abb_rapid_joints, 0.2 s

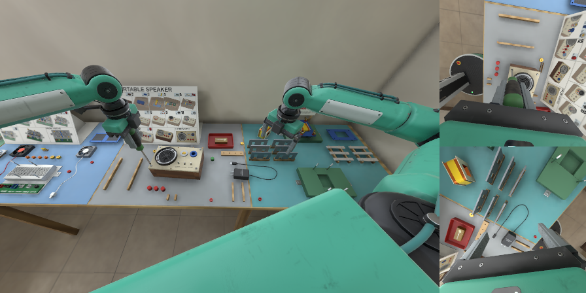R joints 76 79 -73 129 90 -94 -61, 425 -373 185, 0 0 -100, -94 -34 0, 110. L joints 105 34 -100 104 99 -87 134, 567 132 231, 2 4 -100, 92 -40 0, 29. Torso joints 625. Base. Head -20 49. Camera 128 -28 611, 62 -23 -75, -34 -94 0
T_ROB_R: MoveAbsJ [76.1,79.0,-72.8,128.6,89.9,-94.1,-60.7], vmax, fine, tool0;
T_ROB_R: g_MoveTo 110.0;
T_ROB_L: MoveAbsJ [104.7,34.3,-100.2,103.7,99.3,-87.1,134.4], vmax, fine, tool0;
T_ROB_L: g_MoveTo 28.8;
Set_torso [625.1];
Set_base [0.0,0.0,0.0];
Set_head [-20.1,48.7];

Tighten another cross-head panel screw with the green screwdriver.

T_ROB_L: MoveAbsJ [103.7,34.3,-100.5,104.0,98.2,-86.4,132.7], vmax, fine, tool0;
T_ROB_L: g_MoveTo 0.0;
Set_base [0.1,0.0,0.0];
Set_head [-20.2,48.7];
